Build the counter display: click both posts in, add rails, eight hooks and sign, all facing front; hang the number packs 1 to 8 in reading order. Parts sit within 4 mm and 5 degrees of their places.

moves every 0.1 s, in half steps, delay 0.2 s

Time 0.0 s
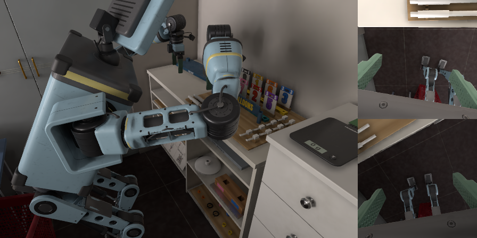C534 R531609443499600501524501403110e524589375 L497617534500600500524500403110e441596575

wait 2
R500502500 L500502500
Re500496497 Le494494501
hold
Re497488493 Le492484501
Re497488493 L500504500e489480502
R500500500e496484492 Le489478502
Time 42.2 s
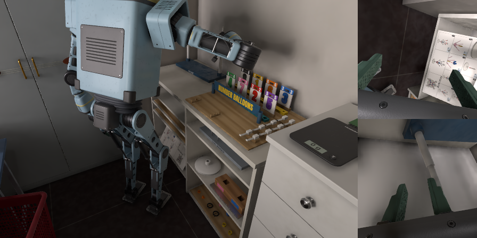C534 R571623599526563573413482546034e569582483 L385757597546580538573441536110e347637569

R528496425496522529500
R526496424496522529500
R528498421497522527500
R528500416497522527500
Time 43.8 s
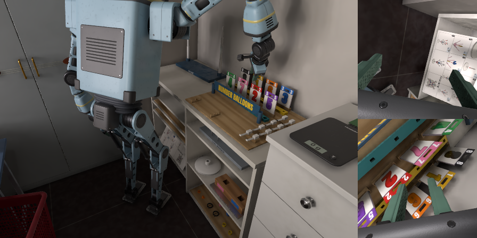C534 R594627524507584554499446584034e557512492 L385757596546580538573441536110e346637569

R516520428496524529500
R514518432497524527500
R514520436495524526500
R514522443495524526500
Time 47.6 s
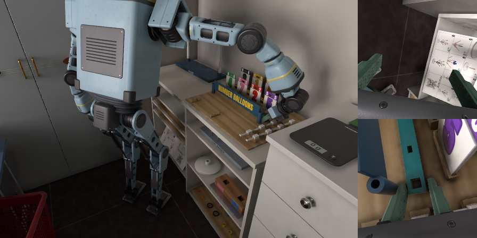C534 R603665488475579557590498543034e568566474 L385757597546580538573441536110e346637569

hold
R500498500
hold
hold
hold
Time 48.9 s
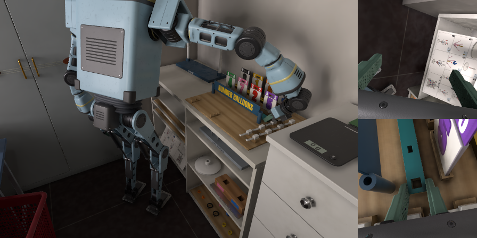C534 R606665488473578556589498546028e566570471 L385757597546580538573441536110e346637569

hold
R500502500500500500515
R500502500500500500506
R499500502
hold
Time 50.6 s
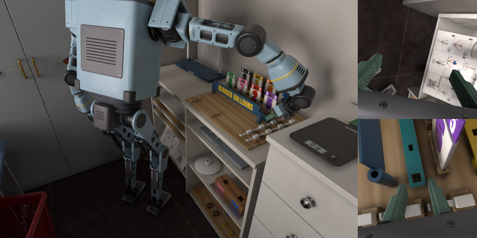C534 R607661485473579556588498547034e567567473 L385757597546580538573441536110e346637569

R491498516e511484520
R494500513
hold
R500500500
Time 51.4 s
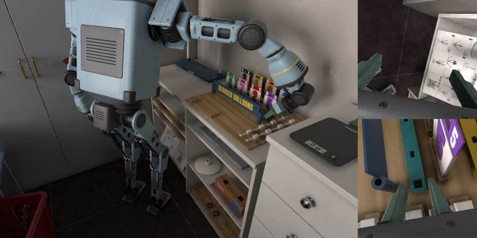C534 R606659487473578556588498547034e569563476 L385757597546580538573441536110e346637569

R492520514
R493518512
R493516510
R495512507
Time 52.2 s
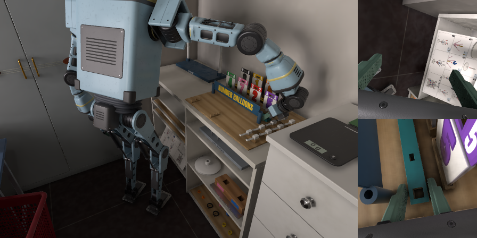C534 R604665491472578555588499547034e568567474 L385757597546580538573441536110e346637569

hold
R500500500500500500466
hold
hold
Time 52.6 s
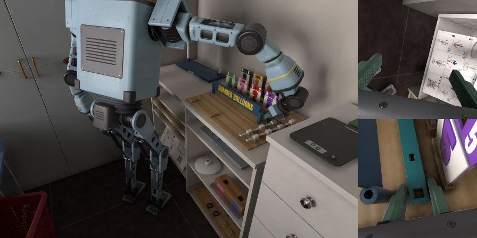C534 R604665491472578555588499547034e568566474 L385757597546580538573441536110e346637569

hold
R500498500
R500494500
R500486500
R499482502
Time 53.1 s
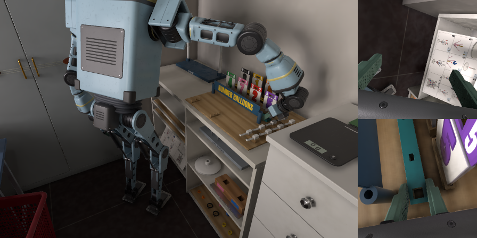C534 R604665491472578555588499547028e568566474 L385757597546580538573441536110e346637569

R499480502
R498472499502498501500
R500464500
R500466500
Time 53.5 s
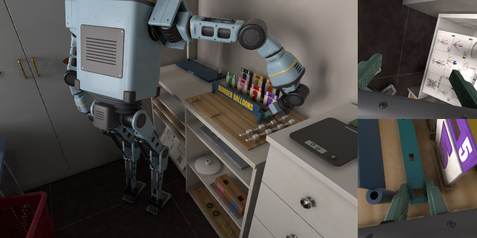C534 R604662491472579555588499547028e570562478 L385757597546580538573441536110e346637569

R499474502
R500486500
hold
R500498500
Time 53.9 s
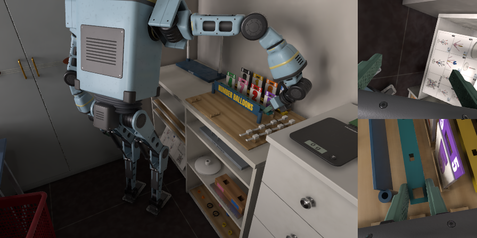C534 R604655491472579555588498547028e571556482 L385757597546580538573441536110e346637569

hold
R499496502
R499486502
R498474504502500501500
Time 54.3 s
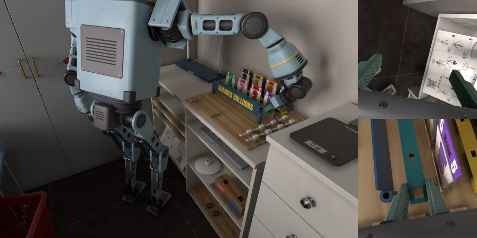C534 R604654491472579555588499547028e571555483 L385757597546580538573441536110e346637569

R493462517
R488452532e505448544
R482442547501498503500
R475436557
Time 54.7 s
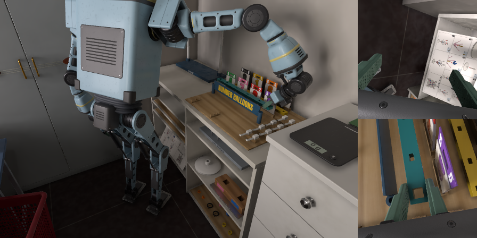C534 R603647495472578555588498547028e572547489 L385757597546580538573441535110e347637569

R472434569
R472434575502496501500
R473436582
R472440584501496503500
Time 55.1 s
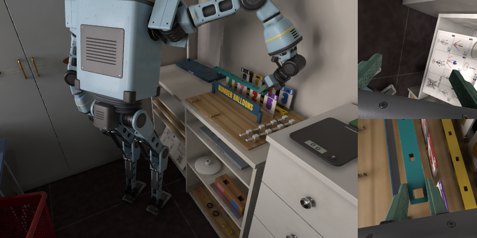C534 R597634507471578555588499548028e571534498 L385757597546580538573441535110e347637569

R473444587501496503500
R473446588502496501500e465442531
R473448588502496501500e462444503
R474448587e463450484
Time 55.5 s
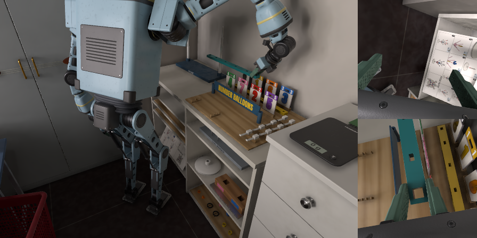C534 R590620528469579554586499551028e563516511 L385757597546580538573441536110e347637569

R475446587502498501500e466456477
R475448589e469464476
R476450590e475474476
R478450591e483484479
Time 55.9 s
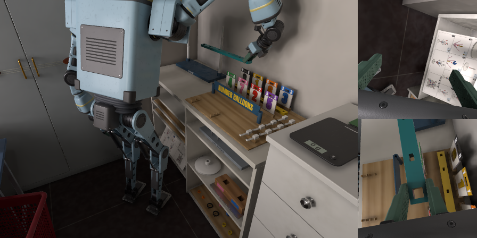C534 R584608548468579553585499552028e555505508 L385757597546580538573441535110e347637569

R480450592e489490484
R480452592502498501500e495496491
R479452593e500500496
R481452594e504504502
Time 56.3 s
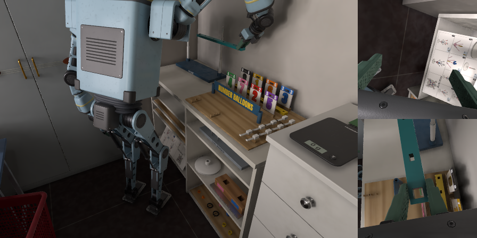C534 R580599565468579553585500552028e552503505 L385757597546580538573441536110e346637569

R481452594e508506508
R481452594e512510514
R481452594e513512521
R482454592e514514528
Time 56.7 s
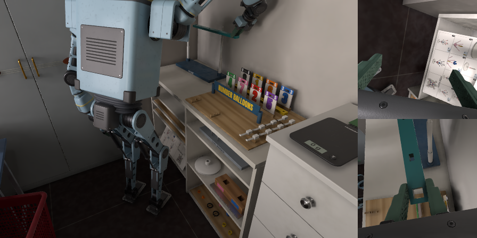C534 R575588586467579552585500553028e552503507 L385757597546580538573441536110e346637569

R482454592e514516534
R483456591502502501500e514518539
R484464582e512520538
R486468572e510518537
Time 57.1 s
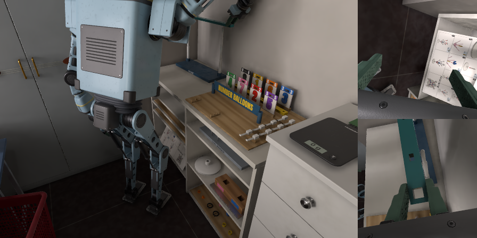C534 R570577609467579552585501553028e555506517 L385757597546580538573441536110e347637569

R489480556e510518533
R492486544e509516524
R494504528e512518514
R496512514503500499500e511516505
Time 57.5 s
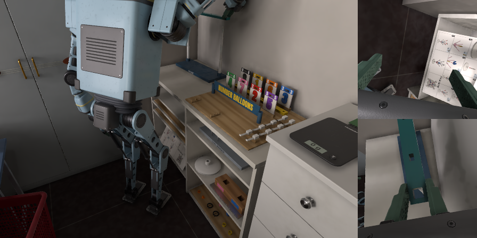C534 R567572622467579552585501553028e557510524 L385757597546580538573441536110e347637569

Re507510499
R500502500
hold
hold
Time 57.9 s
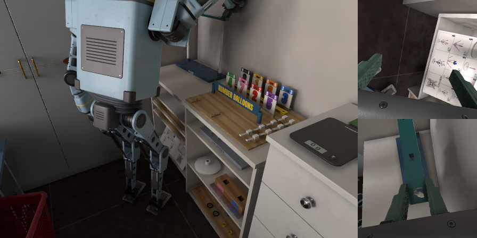C534 R566574624468579553585500553028e558512525 L385757597546580538573441536110e346637569

R497508501
R496516500502498501500e512514498
R494522499501496503500e517522496
R493522501e517522496
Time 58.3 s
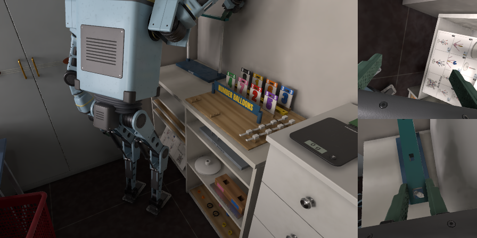C534 R566575624468579553585500553028e558512525 L385757597546580538573441536110e346637569

R495522502502498501500e514518497
R496516500e512516497
hold
R498502499
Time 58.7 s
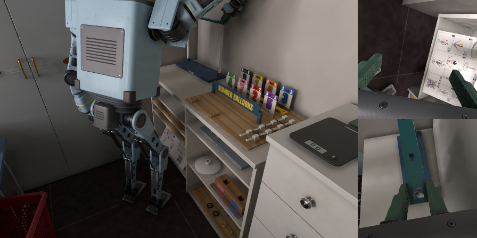C534 R565580624466578552584500555028e561516525 L385757597546580538573441535110e347637569

hold
hold
R498506499
R494512499
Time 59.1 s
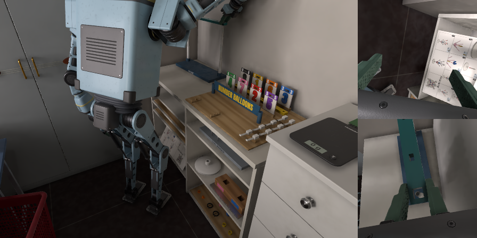C534 R564581624466578552584500555028e562517524 L385757597546580538573441536110e346637569

R494514499
R498514499
R500514500
R500514500
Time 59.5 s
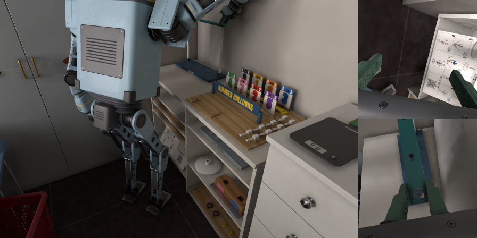C534 R564584624466578552584500555028e562518524 L385757597546580538573441536110e346637569

hold
hold
hold
R500490500500502500500
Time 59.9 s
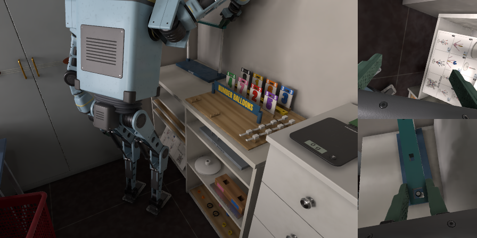C534 R564586624466578552584500555028e563518525 L385757597546580538573441536110e346637569

R500480500
R498474499
R500476500
R500486500502502501500
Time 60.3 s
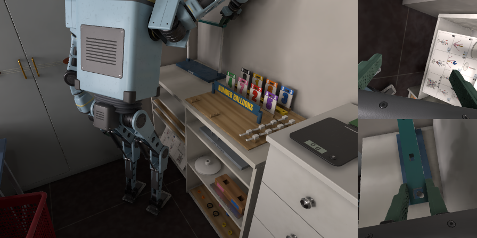C534 R564583624467578552584500554028e562517525 L385757597546580538573441536110e346637569

hold
R500498500
hold
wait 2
R500506500
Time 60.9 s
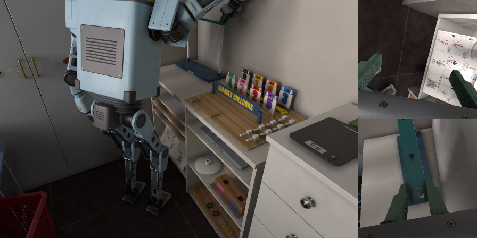C534 R564580624467578553585500553028e561516524 L385757597546580538573441536110e346637569

R500512500500498500500
R500516500
R500516500
R500516500
R500514500
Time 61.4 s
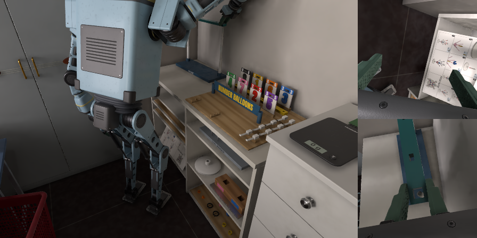C534 R564583624467579552584500554028e562516524 L385757597546580538573441536110e346637569

hold
R498502499
hold
hold
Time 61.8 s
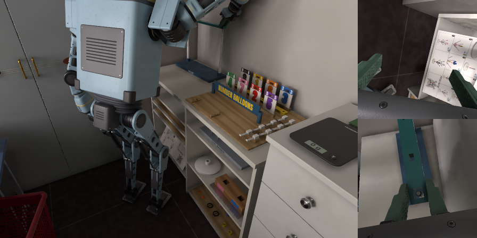C534 R564585624467578552584500554028e562517525 L385757597546580538573441536110e346637569

R500512500
R500526500
R500542500
R500552500502500501500
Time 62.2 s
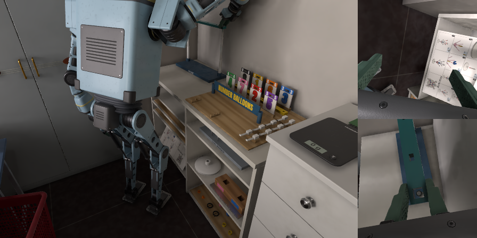C534 R563586624467579552584500554028e562518525 L385757597546580538573441536110e346637569

R500558500
R500560500
R500562500
R501562498
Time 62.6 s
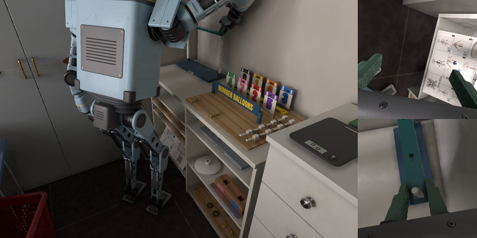C534 R564599624467578553584500554028e565524528 L385757597546580538573441536110e346637569

R501562498
R500562500e516542509
R500560500
R501560498
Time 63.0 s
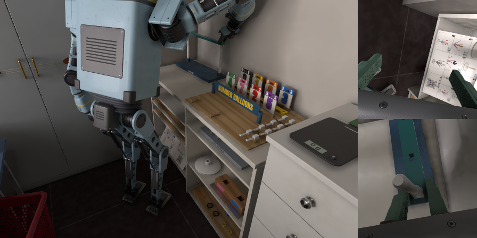C534 R564611624467578553584500554028e567530530 L385757597546580538573441536110e346637569

R501556498
R498552499
R498538499
R500528500
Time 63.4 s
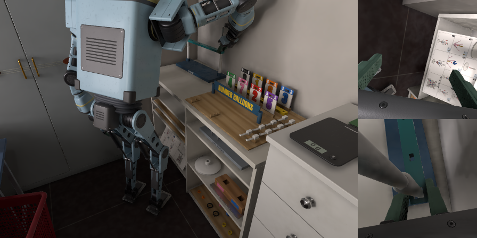C534 R564625624467578553584500554028e570538532 L385757597546580538573441536110e346637569

R501522498
R498518499
R498510499
hold
